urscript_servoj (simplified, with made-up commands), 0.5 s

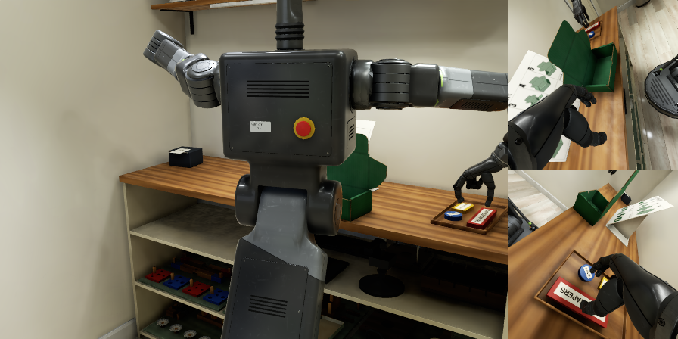R joints 80 65 -112 65 144 -58 -100, 440 -434 892, 0 0 -100, 26 96 0, 60, tips 15 10 124, 24 85 125, 6 85 125, -10 40 66, -22 40 59. L joints 117 51 -142 101 -47 36 123, 431 238 997, -3 10 -99, -26 96 10, 62, tips 15 -8 125, 24 -86 126, 6 -86 125, -10 -41 66, -21 -39 60. Torso joints 391. Base. Camera -1100 -349 1367, 90 37 -25, 37 -93 -3
right: servoj([1.3945, 1.1267, -1.9614, 1.1296, 2.5094, -1.0191, -1.7400])
right: rq_move(96)
right: set_thumb([0.015, 0.010, 0.124])
right: set_index([0.024, 0.085, 0.125])
right: set_middle([0.006, 0.085, 0.125])
right: set_ring([-0.010, 0.040, 0.066])
right: set_little([-0.022, 0.040, 0.059])
left: servoj([2.0471, 0.8948, -2.4751, 1.7715, -0.8161, 0.6311, 2.1443])
left: rq_move(89)
left: set_thumb([0.015, -0.008, 0.125])
left: set_index([0.024, -0.086, 0.126])
left: set_middle([0.006, -0.086, 0.125])
left: set_ring([-0.010, -0.041, 0.066])
left: set_little([-0.021, -0.039, 0.060])
set_torso([0.391])
set_base([0.000, 0.000, 0.0000])

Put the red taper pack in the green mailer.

right: servoj([1.2512, 1.0571, -1.8331, 0.9007, 2.5339, -1.1079, -1.8342])
right: rq_move(103)
right: set_thumb([0.015, 0.012, 0.124])
right: set_index([0.024, 0.084, 0.125])
right: set_middle([0.006, 0.083, 0.125])
right: set_ring([-0.010, 0.041, 0.066])
right: set_little([-0.021, 0.040, 0.059])
left: servoj([2.0503, 0.8959, -2.4767, 1.7747, -0.8171, 0.6308, 2.1459])
left: rq_move(88)
left: set_index([0.024, -0.085, 0.126])
left: set_little([-0.021, -0.039, 0.059])
set_base([0.000, 0.000, -0.0002])
